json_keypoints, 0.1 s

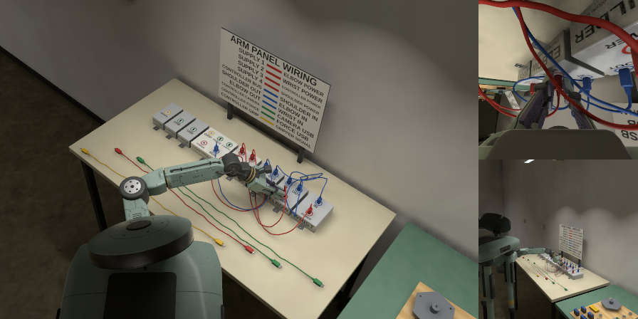R 675 -444 77, -2 -78 -62, 100 -4 1, 15. Base. Camera -503 -146 1586, 66 -7 -74, -5 -100 6
{"arm": {"points": [678.3, -349.8, 151.6, 657.9, -443.2, 77.0, 692.8, -444.7, 77.4]}, "base": [0.0, 0.0, 0.000]}

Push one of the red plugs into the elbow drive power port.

{"arm": {"points": [677.6, -354.8, 149.2, 664.0, -446.4, 72.1, 684.1, -447.3, 72.3]}, "base": [0.1, 0.1, 0.000]}
